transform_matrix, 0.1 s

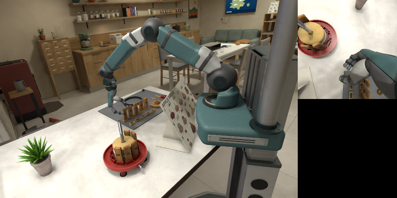R 559 -111 185, -67 -20 -72, 65 31 -69, 28, tips 15 25 125, 24 68 126, 6 68 125. Base. Camera 153 719 656, 26 -87 -42, -96 -25 -9
matrix: -0.363 0.649 -0.669 0.559 0.928 0.314 -0.199 -0.111 0.081 -0.693 -0.716 0.185; gripper: 0.028; thumb: 0.015 0.025 0.125; index: 0.024 0.068 0.126; middle: 0.006 0.068 0.125
base: 0.000 0.000 0.000

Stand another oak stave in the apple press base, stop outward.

matrix: -0.694 0.441 -0.569 0.571 0.701 0.593 -0.396 -0.136 0.163 -0.674 -0.721 0.181; index: 0.024 0.068 0.125
